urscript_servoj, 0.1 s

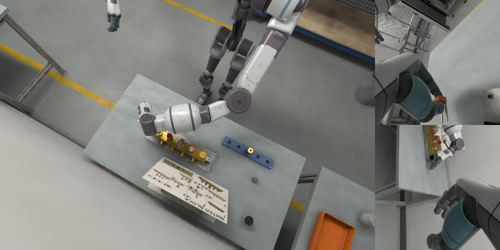R joints -21 51 54 123 84 -77 -63, 417 -596 268, 40 -29 -87, 58 82 -1, 48, tips 22 24 153, 30 92 155, 6 92 154. L joints 74 8 -77 55 113 -69 -120, 717 -197 54, 23 -43 -87, 81 58 -7, 0, tips 19 -41 152, 25 -66 155, 9 -56 79. Torso joints 561. Camera 925 260 1219, -26 -15 -95, -56 83 2
servoj([-0.3733, 0.8878, 0.9389, 2.1471, 1.4588, -1.3451, -1.0962]) # right
rq_move(153) # right
set_thumb([0.022, 0.024, 0.153]) # right
set_index([0.030, 0.092, 0.155]) # right
set_middle([0.006, 0.092, 0.154]) # right
servoj([1.2828, 0.1390, -1.3450, 0.9685, 1.9754, -1.2007, -2.0905]) # left
rq_move(255) # left
set_thumb([0.019, -0.041, 0.152]) # left
set_index([0.025, -0.066, 0.155]) # left
set_middle([0.009, -0.056, 0.079]) # left
set_torso([0.561])

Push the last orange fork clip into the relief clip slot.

servoj([-0.3724, 0.8878, 0.9413, 2.1470, 1.4605, -1.3456, -1.0967]) # right
servoj([1.3021, 0.1050, -1.3603, 0.9027, 2.0040, -1.4087, -2.2766]) # left
set_thumb([0.027, -0.069, 0.141]) # left
set_index([0.031, -0.038, 0.141]) # left
set_middle([0.009, -0.055, 0.079]) # left
set_torso([0.560])
